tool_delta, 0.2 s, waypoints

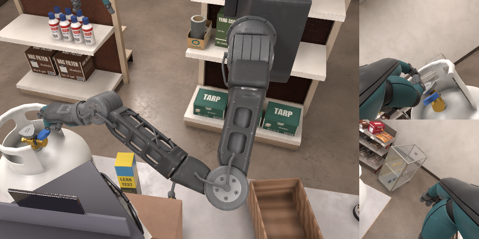R -275 470 934, 0 100 0, -98 0 18, 96, tips 15 -12 123, 21 106 124, 4 106 125, -13 107 122. L -363 679 620, -41 91 9, 89 42 -20, 0, tips 33 -78 95, 29 -110 122, 6 -40 64, -10 -38 59. Base. Camera 1152, -1 72 69, 100 1 0

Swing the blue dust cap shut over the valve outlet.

R500500500 L491510510501499497500t500500500i500500500m500500500r500500500
